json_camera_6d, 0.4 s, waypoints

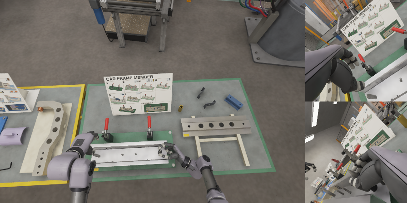R 45 285 826, -100 4 -1, -4 -90 44, 19, tips 15 30 124, 22 64 125, 5 64 125, -12 43 55, -28 40 51. L -281 211 702, 0 44 90, 0 90 -44, 44, tips 15 -17 124, 23 -76 125, 5 -76 125, -11 -40 66, -27 -37 59. Base. Head 0 64. Camera 985, 0 -44 -90
{"right": {"position": [0.045, 0.285, 0.826], "rotation": [-0.011, -0.440, -0.898, -0.044, -0.897, 0.440], "gripper": 0.019, "thumb": [0.015, 0.030, 0.124], "index": [0.022, 0.064, 0.125], "middle": [0.005, 0.064, 0.125], "ring": [-0.012, 0.043, 0.055], "little": [-0.028, 0.040, 0.051]}, "left": {"position": [-0.281, 0.211, 0.702], "rotation": [1.000, 0.000, -0.004, -0.002, 0.899, -0.437], "gripper": 0.044, "thumb": [0.015, -0.017, 0.124], "index": [0.023, -0.076, 0.125], "middle": [0.005, -0.076, 0.125], "ring": [-0.011, -0.040, 0.066], "little": [-0.027, -0.037, 0.059]}, "base": [0.000, 0.000, 0.000], "head": [-0.001, 1.116]}

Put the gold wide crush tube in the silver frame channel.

{"right": {"position": [0.046, 0.285, 0.826], "rotation": [-0.015, -0.441, -0.898, -0.044, -0.896, 0.441], "gripper": 0.038, "thumb": [0.015, 0.020, 0.124], "index": [0.023, 0.074, 0.125], "middle": [0.005, 0.074, 0.125], "ring": [-0.012, 0.042, 0.061], "little": [-0.027, 0.038, 0.057]}, "left": {"position": [-0.281, 0.211, 0.702], "rotation": [1.000, 0.000, -0.005, -0.002, 0.899, -0.437], "gripper": 0.044, "thumb": [0.015, -0.017, 0.125], "index": [0.023, -0.076, 0.125], "middle": [0.005, -0.076, 0.125], "ring": [-0.011, -0.040, 0.066], "little": [-0.027, -0.038, 0.059]}, "base": [0.000, 0.000, 0.000], "head": [0.002, 1.116]}
